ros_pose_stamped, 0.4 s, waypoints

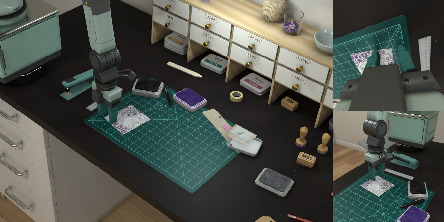R 422 31 16, 0 0 -100, -99 12 0, 46. Camera 1435 -907 1180, -49 60 -64, 75 66 4
pose: {position: {x: 0.4220, y: 0.0308, z: 0.0159}, orientation: {x: -0.664, y: 0.748, z: 0.000, w: 0.003}}
gripper: {position: 0.0458}

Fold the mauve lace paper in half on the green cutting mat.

pose: {position: {x: 0.4277, y: 0.0294, z: 0.0088}, orientation: {x: -0.665, y: 0.747, z: 0.001, w: -0.001}}
gripper: {position: 0.0545}
